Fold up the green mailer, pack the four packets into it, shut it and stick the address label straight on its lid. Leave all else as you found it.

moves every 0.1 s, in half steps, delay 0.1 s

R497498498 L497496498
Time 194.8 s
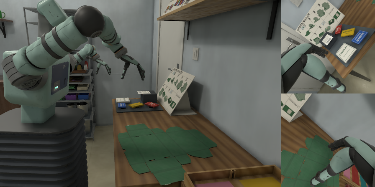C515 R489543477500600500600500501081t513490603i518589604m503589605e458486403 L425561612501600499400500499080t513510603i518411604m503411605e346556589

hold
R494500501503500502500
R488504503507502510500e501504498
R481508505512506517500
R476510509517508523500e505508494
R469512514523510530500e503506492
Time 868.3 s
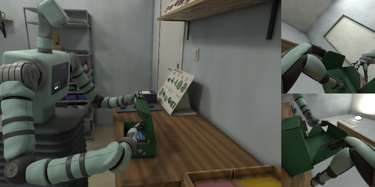C515 R503593415559555559490433573081t512490603i518590604m504590606e409595372 L496576474512533406501594533076t512505604i518415605m503417605e427598547

R492508501500500497500 L482510497503502482500i500504501
R492508501498500496500i501502499 L481510498502502484500
R493508500 L484510501501500486500
R493504500500500497500i501501500 L490504500500500490500
L496500499t501500500i501504500
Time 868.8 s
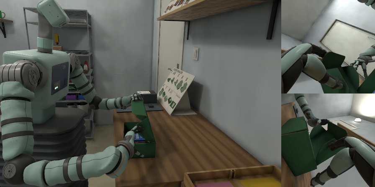C515 R501596415560554559488433574081t512490603i518590604m504590606e407596373 L493579474516532407514593535075t512505604i517416605m503417605e424599546

Ri500502499
hold
hold
Ri500501500 Lt501499500
hold
Ri499500500 Li500502501
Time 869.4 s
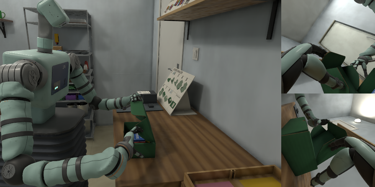C515 R501596415561553559487433573081t512490603i518590604m504590606e407596373 L492579474516532407515593535075t513505604i518418605m503417605e424599546

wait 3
Ri501500500
hold
Lt501499501
hold
R499498502i500499500
hold
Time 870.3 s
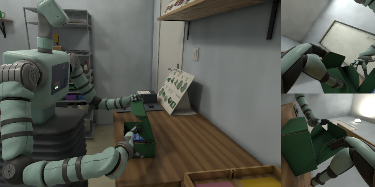C515 R501596415561553559487433573081t512490603i518589604m504590606e407596373 L492579474516532407514593535074t513504605i518417605m503417605e424599546

hold
hold
Ri500499500
Ri500497500
Ri500496501 Lt500500499
Ri500496501
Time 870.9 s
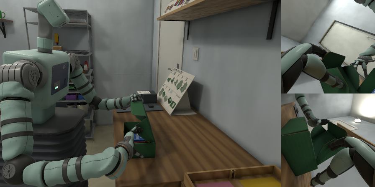C515 R501596415561553559487433573081t512490603i518586604m504590606e407596373 L492579474516532407514593535074t513504605i518417605m503417605e424599546

Ri500496501
Ri500496501
Ri500498501
Ri500504500
Ri500507499
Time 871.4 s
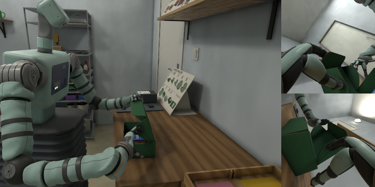C515 R501596415561553559487433573081t512490603i518581606m504590606e407596373 L492579474516532407514593535075t513505604i518417605m503417605e424599546

Ri500508498m500500499
R499496502i500507498
Ri501506498 Lt501499501
hold
hold
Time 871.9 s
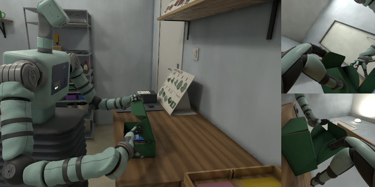C515 R501596415561554559487433573081t513490603i518589604m504589605e407596373 L492579474516532407514593535075t513505604i518417605m503417605e424599546

hold
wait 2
Ri500502499
hold
Li501502500
hold
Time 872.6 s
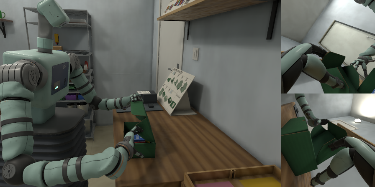C515 R501596415561553559487433573081t512490603i518589604m504590605e407596373 L492579474516532407514593535074t513504605i518417605m503417605e424599546

hold
hold
hold
Lt499500500
Lt499500500
hold
hold
Li500502501
Lt500499500
hold
hold
hold
Li500503500
hold
hold
Lt501500500
hold
hold
hold
Li500502501
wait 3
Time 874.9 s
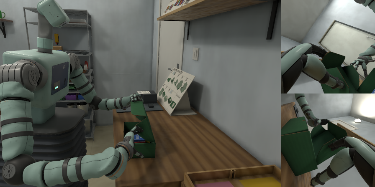C515 R501596415561553559487433573081t512490603i518589604m504590605e407596373 L492579474516532407514593535075t513505604i518417605m503417605e424599546

hold
hold
Ri500502499
hold
Lt500499500
hold
Ri501503499 Li500503500
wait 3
Li500503501
hold
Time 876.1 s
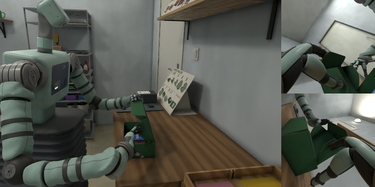C515 R501596415561554559488433573081t512490603i518590604m504590605e407596373 L492579474516532407514593535075t513504604i517417605m503417605e424599546

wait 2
R496498502 L494502501500500493500
R496500502501500498500 L492506501501500486500
R496500502 L489506502502500484500i501503501
R496500502500500497500i500501499 L487506500502500484500
R496500502 L490506500502500484500
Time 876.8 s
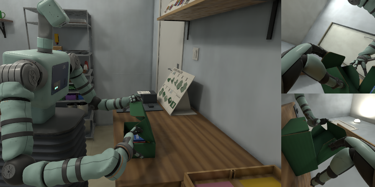C515 R500597415561552559487433573081t512490603i518589604m504590605e407597374 L491581474520532407524590536074t513504604i517417606m503417605e423600545

R494502501500500497500 L490506500502502484500
R494506501501500496500 L487510500501502483500t499500500
R493510500501500496500 L484514501500500480500
R493510500498500496500i499501500 L484516501501500478500i501503500
R493510502498500496500 L487516500503500480500
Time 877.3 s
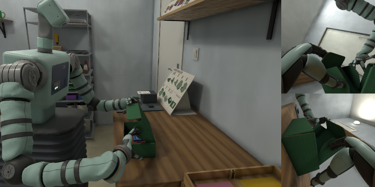C515 R499599414563550559484433573081t512490603i518589604m504590605e405598375 L488584474524529408538585537074t513504604i517417606m503417605e420601544

R493510502501500496500 L490514500503500480500t499500500
R495512504501500496500 L490516500501500478500
R494512501 L490518500501502478500
R494510501500500497500 L490516500502502481500
R496504502 L494510501501500488500t499501500
